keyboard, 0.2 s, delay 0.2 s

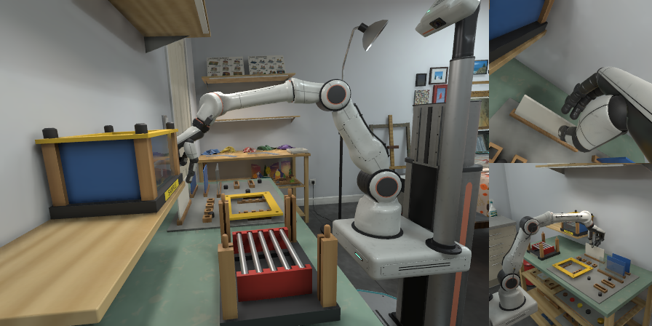R -237 202 858, 0 100 0, -100 0 -7, 22, tips 21 45 176, 34 88 178, 9 88 178, -14 57 93, -30 56 84. Base. Camera 342, -1 18 98, 100 5 0

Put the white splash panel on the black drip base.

> f5
